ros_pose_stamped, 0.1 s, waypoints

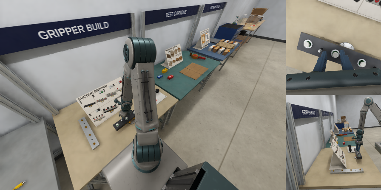R 389 -71 131, 20 9 -98, 42 -91 0, 32. Base. Camera -17 98 826, 51 -46 -73, -67 -74 0
pose: {position: {x: 0.3890, y: -0.0706, z: 0.1307}, orientation: {x: -0.971, y: -0.212, z: -0.106, w: 0.024}}
gripper: {position: 0.0323}
base: {forward: 0.0000, left: 0.0000, turn_left: 0.000}

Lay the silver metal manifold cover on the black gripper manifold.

pose: {position: {x: 0.3944, y: -0.0659, z: 0.1453}, orientation: {x: -0.971, y: -0.211, z: -0.106, w: 0.027}}
